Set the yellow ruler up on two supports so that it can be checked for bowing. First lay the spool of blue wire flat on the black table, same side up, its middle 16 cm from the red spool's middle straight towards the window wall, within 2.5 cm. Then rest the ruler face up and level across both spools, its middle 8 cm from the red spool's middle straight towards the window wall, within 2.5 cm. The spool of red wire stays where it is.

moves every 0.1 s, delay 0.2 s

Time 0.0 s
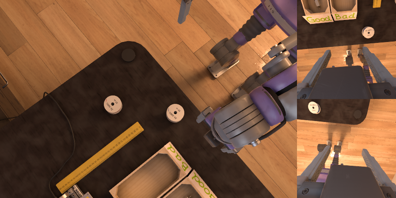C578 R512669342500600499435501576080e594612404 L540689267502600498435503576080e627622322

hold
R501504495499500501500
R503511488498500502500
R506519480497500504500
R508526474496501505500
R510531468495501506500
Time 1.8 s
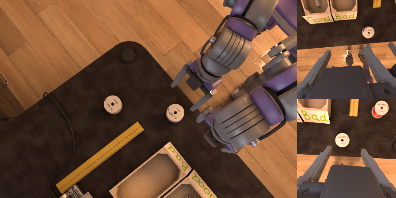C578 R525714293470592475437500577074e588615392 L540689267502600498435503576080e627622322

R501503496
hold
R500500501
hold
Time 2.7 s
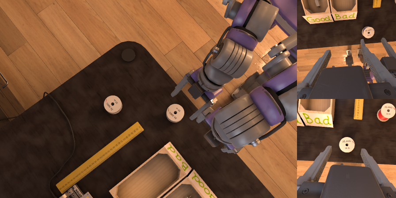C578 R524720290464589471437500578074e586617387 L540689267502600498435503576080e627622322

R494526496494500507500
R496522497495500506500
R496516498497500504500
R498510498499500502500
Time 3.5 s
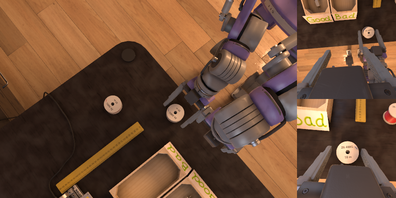C578 R520735287452578461437500577074e582622379 L540689267502600498435503576080e627622322

R500500500500500500460
R500500500500500500460
R500500500501500500460
R500500500501500500490
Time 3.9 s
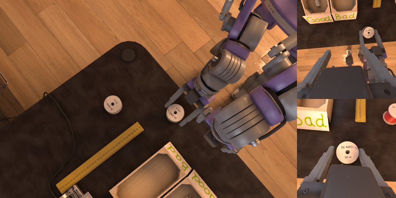C578 R520735287452578461437500577053e582622379 L540689267502600498435503576080e627622322

R499493500500500500490
R496482499499500500490
R489473497
R480467495500500500500
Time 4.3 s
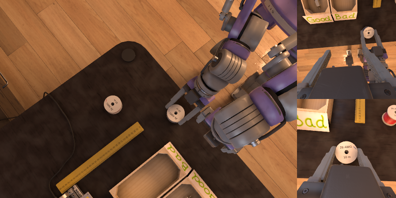C578 R519732286452579461437500577053e583621381 L540689267502600498435503576080e627622322

R468472492
R456485489
R449495487
R447499488
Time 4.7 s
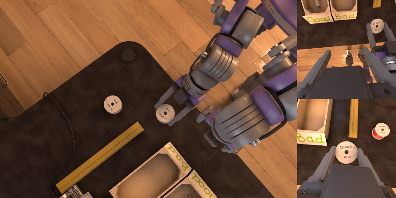C578 R506721283452579461437500577053e581621382 L540689267501600498435503576080e627622322

R447500489
R447499489
R447499488
R448500487
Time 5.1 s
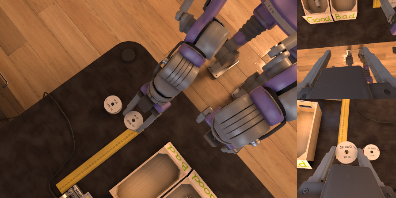C578 R479720277452579461437500577053e571629374 L540689267501600498435503576080e628622322

R451502488
R455504489
R462510491
R470519493
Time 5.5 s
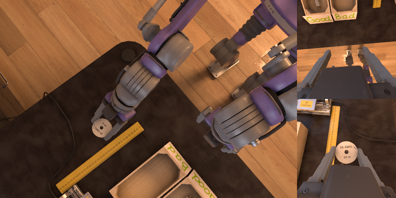C578 R458722272452579461437500577053e559642367 L540689267502600498435503576080e628622322

R480523495
R488523497
R494519499
R497513500
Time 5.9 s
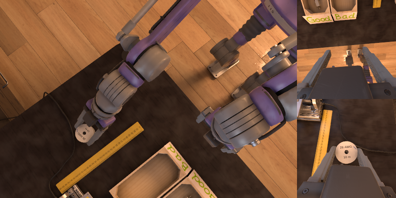C578 R451731270452579461437500577053e553653363 L540689267502600498435503576080e627622322

R497508500
R495504499
R492501498
R490500497
